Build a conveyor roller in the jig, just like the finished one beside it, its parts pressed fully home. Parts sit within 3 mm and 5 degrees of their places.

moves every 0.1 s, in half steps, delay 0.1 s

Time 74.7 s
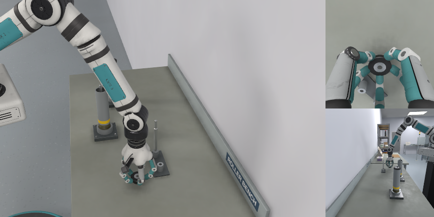C533 R483706462500600500469500595043t500471646i527491646m518523646r483524646l472492646e427558470

R469406551
R467408557
R467410560
R463412561
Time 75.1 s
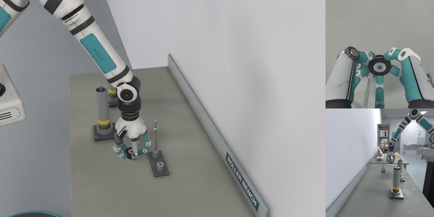C533 R477683474500600500469500595043t500471646i527491646m518523646r483523646l472492646e410540478

R462414564
R463420569
R460426572
R456430577
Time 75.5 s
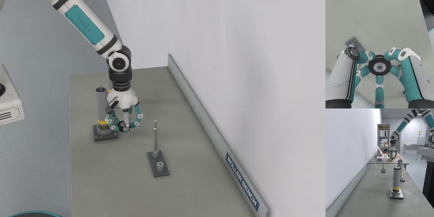C533 R469665489501600500469501595043t500471646i527491646m518523646r483523646l472492646e394530484

R455436580
R452446583
R450452587
R447460591m476471477r523469475l537509476
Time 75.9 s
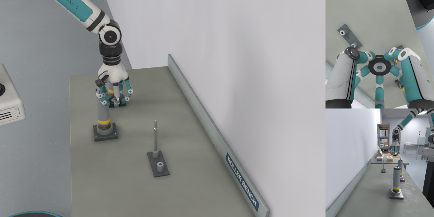C533 R459652507500600499469501595043t500471646i527491646m518523646r483523646l472492646e380525488

R448468593
R448476593
R449484590
R459498571
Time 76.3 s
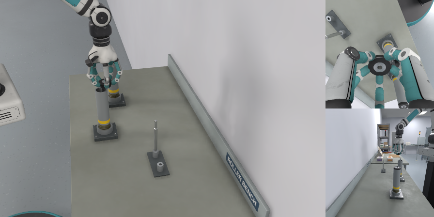C533 R449646525500600499469501595043t500471646i527491646m518524646r482523646l472491646e374524489

R473510547
R489510522503500501500
hold
hold
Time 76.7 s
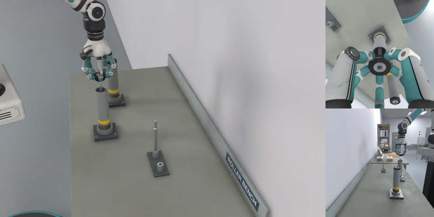C533 R443647537500600500469500595043t500471646i527491646m518524646r482523646l472491646e374524492

R498498496
R498500496
R498514496
R500530496i465511477m475472477r524470475
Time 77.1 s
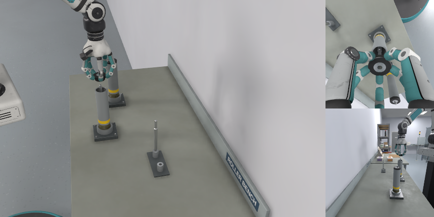C533 R443648536500600500469500595043t500471646i527491646m518524646r482523646l472491646e374524492

R500532496
R500528496
R499522498
R499520498
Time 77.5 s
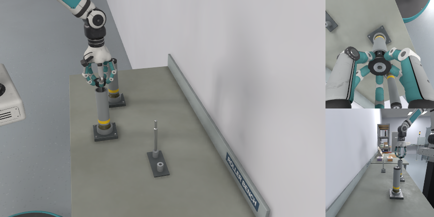C533 R443655536500600500469500595043t500471646i527491646m517524646r482523646l472491646e378526494

R499520498
R498518496
R498516496
R498516496
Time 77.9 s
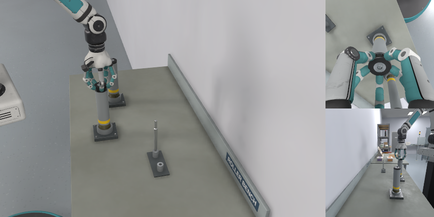C533 R443659536500600500469500595043t500471646i527491646m517524646r482523646l472491646e380526496

R499516498
R501514497
R498518496
R498524496
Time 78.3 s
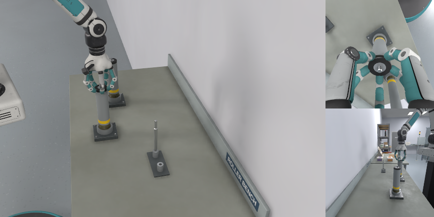C533 R443661536500600500469500595043t500471646i527491646m517524646r482523646l472491646e382527497

Rm478470476r523470476l536511476
R498522496
hold
hold
R498510496
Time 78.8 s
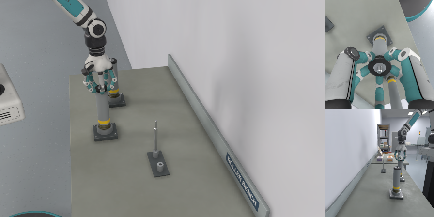C533 R443662536501600501469500595042t500471645i527491645m518523645r482523646l472492646e382527497

R498498496
R499494498
R499490498
hold
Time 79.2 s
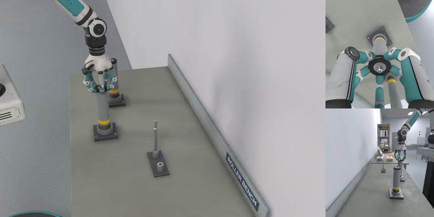C533 R443661536500600500469500595042t500471645i527491646m518523645r483524646l472492646e381527497

hold
hold
R498502496
R498506496t500520490i473510484m482477484r518476484l529508484
Rt500507497i490504496m493491496r507491496l511503496
